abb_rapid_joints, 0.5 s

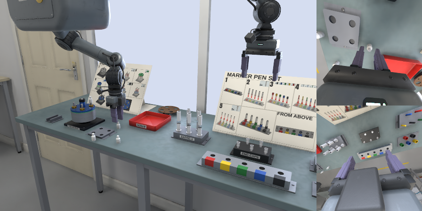R joints -44 121 17 102 -56 15 123, 434 -483 316, 0 0 -100, 0 -100 0, 94. L joints 48 32 -94 99 -66 -39 67, 308 130 53, 0 0 -100, 99 12 0, 32. Torso joints 655. Base. Camera -445 -729 496, 74 59 -32, 62 -79 -2
T_ROB_R: MoveAbsJ [-44.4,120.8,17.5,101.6,-55.5,15.1,122.9], vmax, fine, tool0;
T_ROB_R: g_MoveTo 94.0;
T_ROB_L: MoveAbsJ [47.7,32.4,-94.3,99.4,-66.2,-38.9,66.8], vmax, fine, tool0;
T_ROB_L: g_MoveTo 31.6;
Set_torso [655.3];
Set_base [0.0,0.0,0.0];

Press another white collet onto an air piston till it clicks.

T_ROB_L: MoveAbsJ [46.0,31.4,-95.3,95.1,-61.6,-39.0,61.9], vmax, fine, tool0;
Set_base [0.2,0.0,0.0];
